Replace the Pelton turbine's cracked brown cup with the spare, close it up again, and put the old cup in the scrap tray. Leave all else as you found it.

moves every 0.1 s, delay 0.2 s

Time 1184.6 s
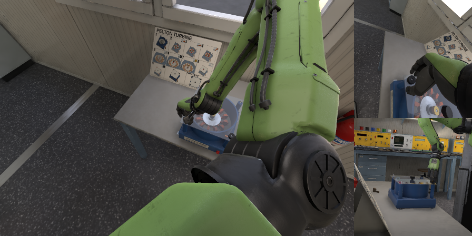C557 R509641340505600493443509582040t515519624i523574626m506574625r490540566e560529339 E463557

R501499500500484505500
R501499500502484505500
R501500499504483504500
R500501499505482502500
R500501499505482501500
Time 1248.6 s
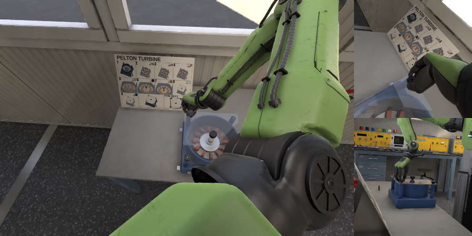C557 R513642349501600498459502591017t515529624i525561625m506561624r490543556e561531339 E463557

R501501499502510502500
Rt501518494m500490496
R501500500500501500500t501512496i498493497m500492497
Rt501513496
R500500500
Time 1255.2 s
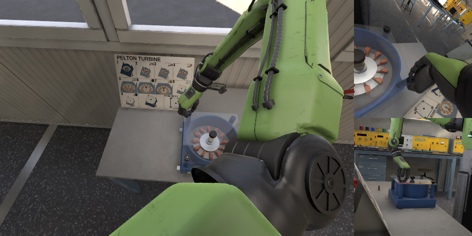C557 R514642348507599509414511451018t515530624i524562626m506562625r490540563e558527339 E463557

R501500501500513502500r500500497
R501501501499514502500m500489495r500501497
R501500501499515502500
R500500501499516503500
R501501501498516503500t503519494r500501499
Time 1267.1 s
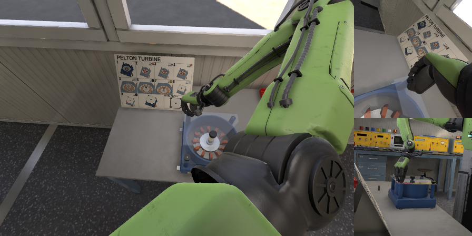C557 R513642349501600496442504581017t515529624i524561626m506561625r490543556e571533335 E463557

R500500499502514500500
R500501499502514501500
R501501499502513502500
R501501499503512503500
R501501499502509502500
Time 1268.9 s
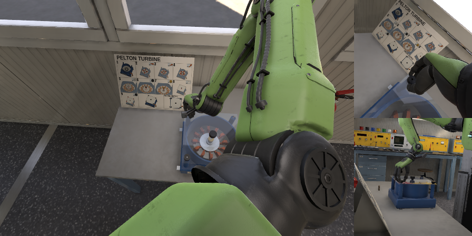C557 R513642349497600501475498597025t515526624i524566626m506566625r490543556e554531341 E463557

Rr500499505
R499500500500499500500i500499500r500499504
R499500501499494498500r500499503
R499499501498489497500i500499500
R500499500497487497500r500500501
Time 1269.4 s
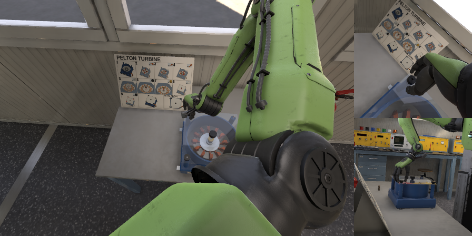C557 R513642349498600501474498596040t515520625i524575625m506574625r490540565e555530341 E463557

R500499500497487498500
R500500501498486499500
R500499501498485500500
R500499500499485501500
R500499499500484502500
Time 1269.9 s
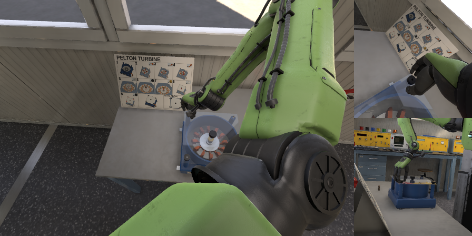C557 R513642349502600497454504589040t515520625i524574626m506574625r490540566e564531338 E463557

R500500499501484502500
R500500500502484502500
R500501499503483501500
R500501499503483500500
R500502499503483499500
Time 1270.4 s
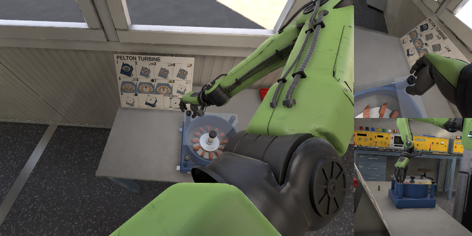C557 R513642349500600499428501569040t515520625i524574626m506574625r490540566e581537329 E463557

R500502500503483500500
R499502500500483501500
R500501501498483501500
R500500501496482501500
R501499501496482501500
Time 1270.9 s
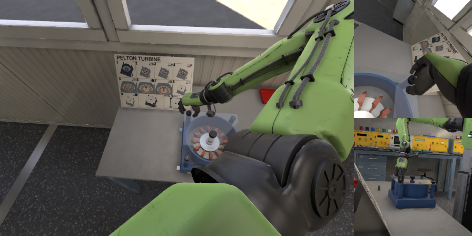C557 R513643349500600502410499543040t515520625i524574626m506574625r490540566e582538328 E463557

R501498500499483500500
R500498500501483499500
R500498499502483498500
R499498499503483497500
R499498500503483497500
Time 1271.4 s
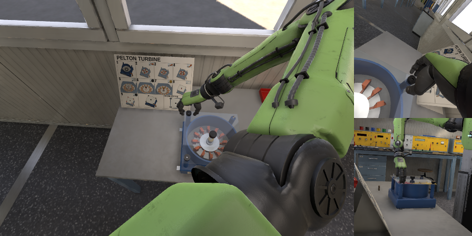C557 R514642348500600499401500512039t515520625i524574626m506574625r490540566e576535332 E463557

R500499500503484497500
R500500499503484497500
R500499499502485497500
R499499499502485497500
R499499499501485497500
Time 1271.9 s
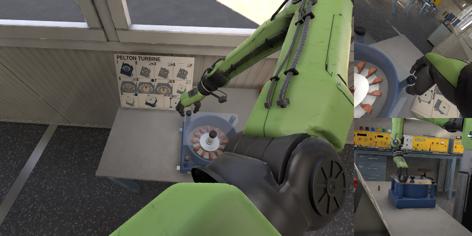C557 R514642348504600505402505482039t515520625i524574626m506574625r490540566e568530336 E463557

R500500499501486497500
R500500499501487498500
R500499500501487498500
R499499500500489499500
R499500500500494499500
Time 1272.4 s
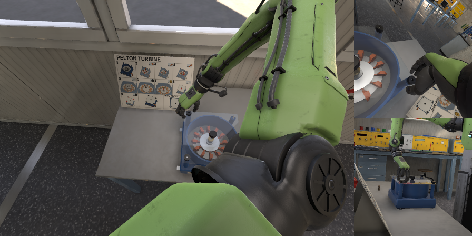C557 R514642348507599509410510457039t515520625i524574626m506574625r490540566e559527339 E463557

hold
hold
Rt500506500i500494500m500495500
hold
Rt500506500i500494500m500495500
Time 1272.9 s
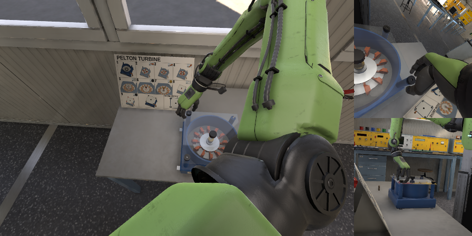C557 R514642348507599510414511451039t515520625i524574626m506574625r490540566e557527340 E463557

Rt500505500i500494500m500495500
Rt500505500i500494500m500495500
Rt500505500i500494500m501495500
Rt500500499i500499500m501495500
Rm500495500
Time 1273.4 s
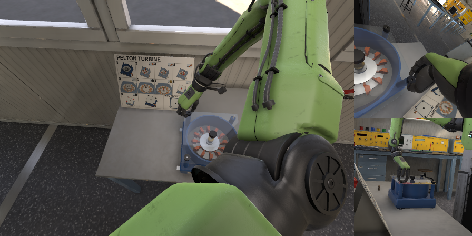C557 R514642348507599510414511451022t515528625i524565626m506566625r490540566e557527340 E463557

R500500500500501500500t500505499i499496499m500499500
R500500500500505501500t501514497i499492498m499497498r500500498
R501500500500510501500t502519495i498489497m500494497r500500497
R501500500499513502500
R500500500499514502500m500493497r500500497
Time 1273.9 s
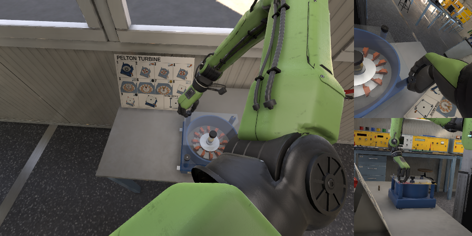C557 R514642348507599509410510457018t514530624i524563626m506563625r490540564e559527339 E463557

R500500500499515502500r500500497
R500500500499515502500t503517495i498489497
R500500500499515503500t503518495r500500497
R500501501498515503500
R501501501497516503500m499492497r500501497
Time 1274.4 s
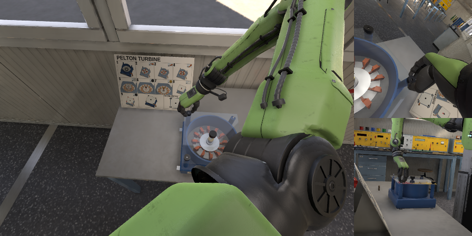C557 R514642348505600505402506482018t514530624i524563626m506563625r490540560e568530336 E463557

R501501501497517503500t504520494i498488496m499492496
R500501500498517503500t504522493i498487496m499491496
R500502501498517503500r500501499
R500502501497517503500
R500503501498517502500r499501499
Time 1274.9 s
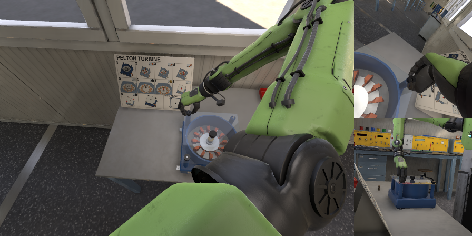C557 R513642349501600500400501509017t514530624i524562626m505562624r490541557e575534333 E463557

R500504500501518500500
R500504500503518499500
R500502499504518498500
R500501499503517498500
R501500500500517500500
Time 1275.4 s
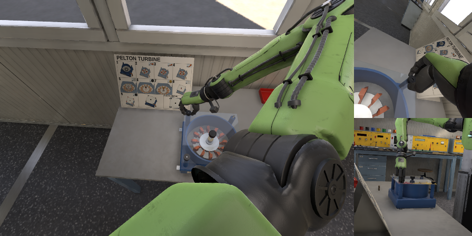C557 R513643349500600502410499543017t514530625i524561626m505561624r489543556e581538329 E463557

R501500501498518501500
R501499501497518500500
R500499501496517499500t505523492m501493498r500501500
R500500501497517499500
R500500500498516499500
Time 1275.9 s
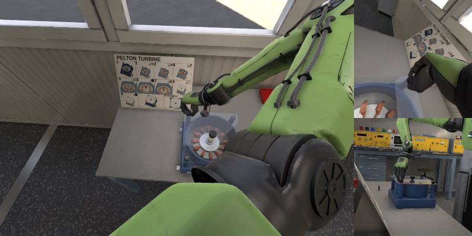C557 R513642349500600498428501569017t514530625i524562626m505561624r489543556e579537330 E463557

R500500500499516498500
R499500500500516498500
R499500499501515499500
R500500499502515500500
R500500499502514501500
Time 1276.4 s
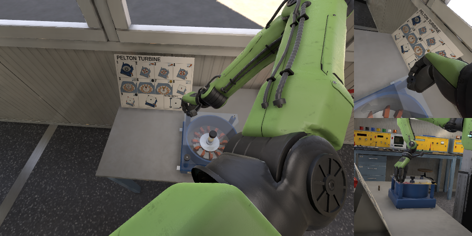C557 R513642349502600497451504587017t515530625i525562626m506562625r489543556e567532337 E463557

R500500499502513502500
R500500499503513502500
R500500499503511502500
R499500500501506502500
R500500500500502501500
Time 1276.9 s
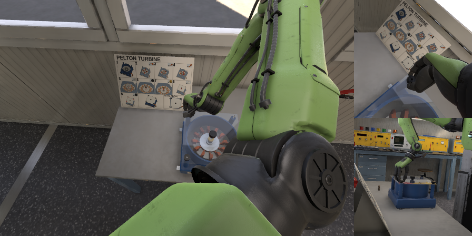C557 R513642349498600501473498596017t515530625i525562626m506562625r489543556e555531341 E463557

hold
R499500500
hold
hold
Rt502515496i498491497m500495498
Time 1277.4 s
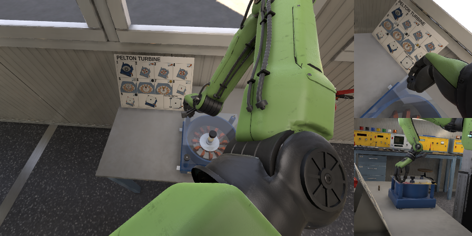C557 R513642349497600501475498597017t515530624i524562626m506562625r489543556e554531341 E463557

Rt500503499i500498499m500499499
Rt500499500i500501500m500501500
Rt500498500i500503500m500503500
Rt500497500i500504500m500504500
Rt500496500i500507500m500505500r500499501
Rt501491499i499510499m500509500r500498504
Rt500493499r501497507
Rt500496500i499504500r501498507
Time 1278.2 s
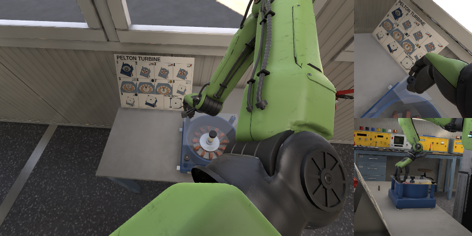C557 R513642349497600501475498597028t515525625i525569626m506567625r489543557e554531341 E463557

Rr500499505
R500500500500499499500r500500503
R500500500499494498500
R500500500498490497500r500500501
R500500500497487497500
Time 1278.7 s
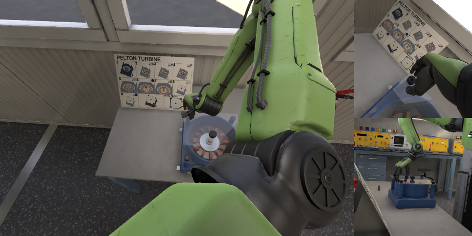C557 R513642349498600501474498596040t515519625i524575626m506574625r490540565e555530341 E463557

R499499500497486498500
R499499501498486499500
R499499501498485500500
R500500500499485501500
R501500499500485502500
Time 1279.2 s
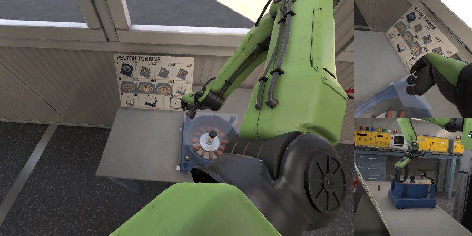C557 R513642349502600497451504587040t515519625i524575626m506574625r490540566e567531336 E463557

R501500499501484502500
R500500500502483502500
R500501500503483501500
R500501500503483500500
R499502499503483499500
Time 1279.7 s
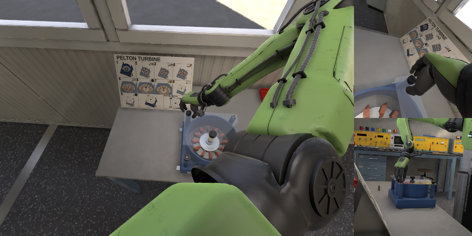C557 R513642349500600498428501569040t515519625i524575626m506574625r490540566e581538329 E463557

R499502500503483500500
R499502500500483501500
R500501501498483501500
R501500501496482501500
R501499501496483501500
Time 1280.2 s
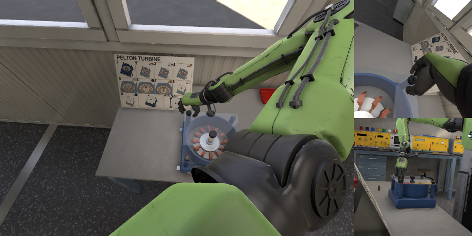C557 R513643349500600502410499543040t515519625i523575626m506574625r490540566e582538329 E463557

R501498500499483500500
R500498499501483499500
R500498499502483498500
R499498499503483497500
R499499499503483497500
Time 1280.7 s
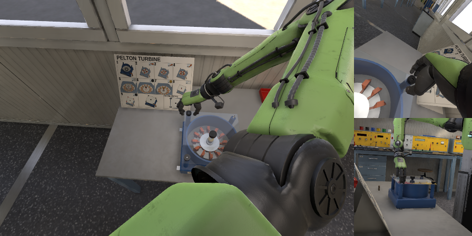C557 R514643348500600499401500512040t515519625i523575626m506574625r490540566e576535332 E463557

R499499500503484497500
R499499500502484497500
R500499499502484497500
R500500499502485497500
R499500500501485497500
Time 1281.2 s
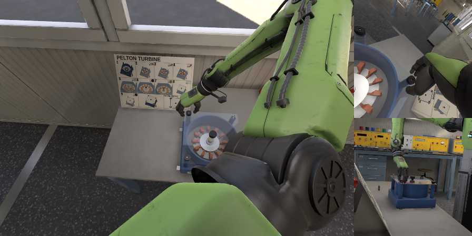C557 R514642348505600505402506482040t515519625i523575626m506574625r490540566e568530336 E463557

R500499500501486498500
R499500500501486498500
R499500500501487498500
R499499500500489499500
hold
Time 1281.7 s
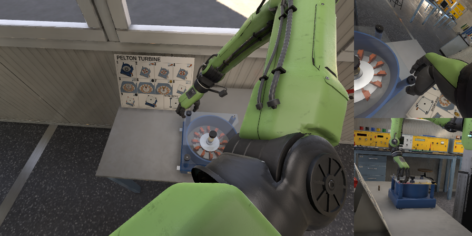C557 R514642348507599509410510457040t515519625i523575626m506574625r490540566e559527339 E463557

hold
R501500500500500500500t500502500i500497500m500499501
R500500500t500505500i500493500m500495501
Rt500505500m500495500
Rt500505500i500493500m500494500
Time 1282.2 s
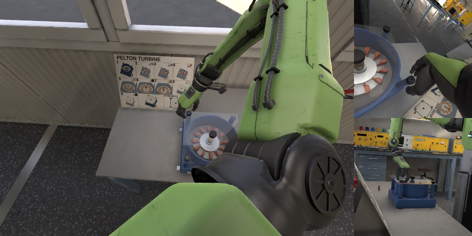C557 R514642348507599509414511450038t515520625i523573626m506573626r490540566e557527339 E463557

Rt500505500i500493500m500494500
Rt500505500i500493500m500494500
Rt500505499i500498499m500494499
Rt500502500m500494499
Rt500503499i500495499m500498499
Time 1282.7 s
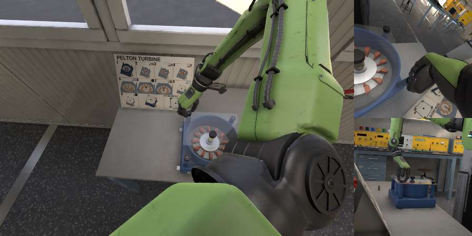C557 R514642348507599509414511450021t515528625i524564626m506564626r490540566e557527339 E463557

Rt501511497i499490498m499495498r500500498
Rt501517495i498487497m499492496r500500497
Ri498489497
Ri498489497r500500497
R500500500500503500500t502518495m500492497r500500497
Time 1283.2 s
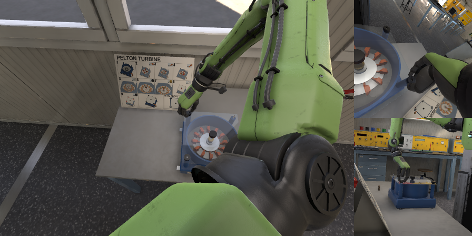C557 R514642348507599509414511450018t515529624i524562626m506562625r490540563e557527339 E463557

R500501500500508501500t502519494i498488496
R501501500500512501500t503519494r500501497
R501501500500514501500t503520494i497488496m500491497
R501501500499515502500t504521493i497487496m500490496r500501497
R501501500499515503500
